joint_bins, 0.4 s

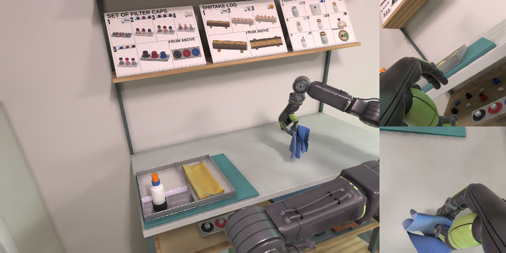R joints 84 0 -55 51 62 -99 -3, 573 -7 177, -28 -31 -91, 63 66 -41, 0, tips 15 42 123, 23 55 125, 6 55 124, -10 43 56, -22 42 51. L joints 8 92 -85 129 -73 -76 141, 311 382 1, 70 5 -71, -71 -5 -70, 52, tips 15 -13 124, 23 -80 125, 6 -81 125, -10 -40 66, -21 -39 60. Torso joints 409. Base. Camera -248 731 699, 88 -26 -41, -32 -94 -9

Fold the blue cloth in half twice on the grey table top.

139 109 116 83 133 126 103 0 128 128 128 128 128 128 128 128 128 128 128 128 128 128 128 127 124 127 124 127 127 128 139 128 128 128 128 128 128 128 128 128 128 128 128 128 128 128 133 128 128 128
